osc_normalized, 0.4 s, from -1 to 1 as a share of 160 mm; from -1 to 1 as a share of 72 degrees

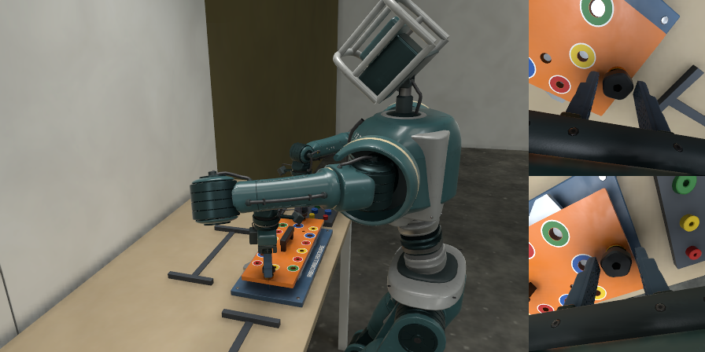R 370 -211 84, -1 1 -100, -5 -100 -1, 44. L 324 151 85, 0 0 -100, -46 89 0, 44. Base. Camera -129 1049 699, 42 -84 -34, -90 -44 -4

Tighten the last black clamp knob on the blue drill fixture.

[0.000, 0.000, -0.003, -0.001, -0.006, 0.642, 0.19, -0.002, 0.001, 0.000, -0.006, -0.003, 0.643, 0.21, 0.000, 0.000, 0.000]
